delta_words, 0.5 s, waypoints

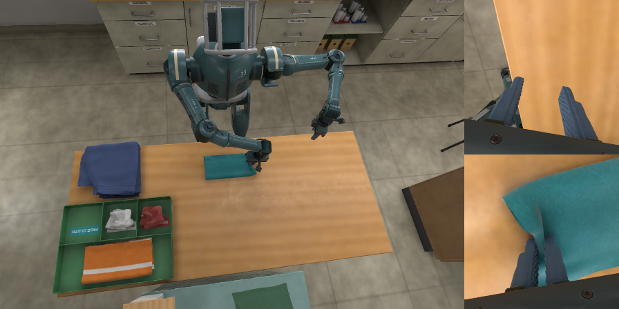R 210 1306 495, -18 98 -2, -98 -18 -12, 9. L 520 1147 611, 0 100 -1, -23 -1 -97, 44. Base. Camera 1323, 7 92 38, 100 -8 0

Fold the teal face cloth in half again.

R left 5 tipaway 0 close 9 L right 0 B500500500
